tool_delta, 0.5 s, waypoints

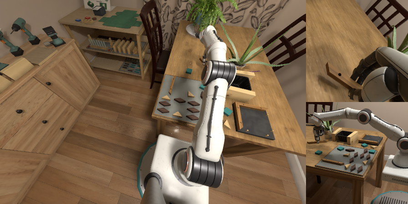R 466 604 775, 0 100 0, 94 0 35, 16, tips 22 48 176, 33 85 178, 9 85 178, -14 57 86, -30 57 78. Base. Camera 668, 0 85 52, 100 0 0

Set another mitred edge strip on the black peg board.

R502480480500500500485t502525491i498488496m499486494r500502494l499502494 B500500500
